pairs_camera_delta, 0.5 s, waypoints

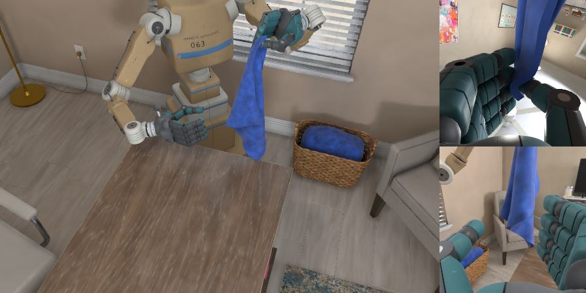R -85 -106 1690, 98 -19 -4, 11 72 -69, 87, tips 0 -58 180, 43 54 183, 14 54 183, -14 54 183, -43 54 183. L 142 -365 1426, -77 42 -48, 60 73 -32, 0, tips 0 16 180, 43 -6 184, 14 -6 184, -14 -6 184, -43 -6 184. Camera 2145, 0 -68 -73

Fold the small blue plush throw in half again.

R: position x=+5 y=-3 z=+4 rotation rx=+0.2 ry=+1.9 rz=+1.4 grip=-1 thumb thumb_x=+0 thumb_y=+0 thumb_z=+0 index index_x=+0 index_y=-1 index_z=+0 middle middle_x=+0 middle_y=+1 middle_z=+0 ring ring_x=+0 ring_y=+0 ring_z=+0 little little_x=+0 little_y=-1 little_z=+0 | L: position x=+7 y=+8 z=-7 rotation rx=+17.3 ry=-16.0 rz=+1.2 grip=+1 thumb thumb_x=+0 thumb_y=-27 thumb_z=-13 index index_x=+0 index_y=+11 index_z=-5 middle middle_x=+0 middle_y=+11 middle_z=-5 ring ring_x=+0 ring_y=+11 ring_z=-5 little little_x=+0 little_y=+11 little_z=-5
